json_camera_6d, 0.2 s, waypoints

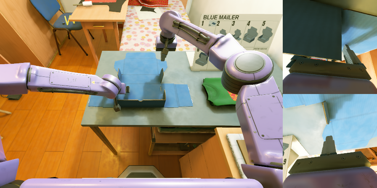R 117 -198 706, 0 44 90, -100 0 0, 0. L -120 -20 689, 0 3 100, -100 0 0, 91. Base. Head 0 55. Camera 572, 0 -58 -82
{"right": {"position": [0.117, -0.198, 0.706], "rotation": [0.003, 0.896, -0.445, -1.000, 0.002, -0.003], "gripper": 0.000}, "left": {"position": [-0.120, -0.020, 0.689], "rotation": [0.001, 1.000, -0.030, -1.000, 0.001, 0.000], "gripper": 0.091}, "base": [0.000, 0.000, 0.000], "head": [0.001, 0.959]}

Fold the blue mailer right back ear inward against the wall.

{"right": {"position": [0.117, -0.203, 0.713], "rotation": [0.003, 0.904, -0.428, -1.000, 0.002, -0.004], "gripper": 0.000}, "left": {"position": [-0.120, -0.012, 0.701], "rotation": [-0.013, 0.999, -0.034, -1.000, -0.012, 0.009], "gripper": 0.091}, "base": [0.000, 0.000, 0.000], "head": [0.002, 0.959]}
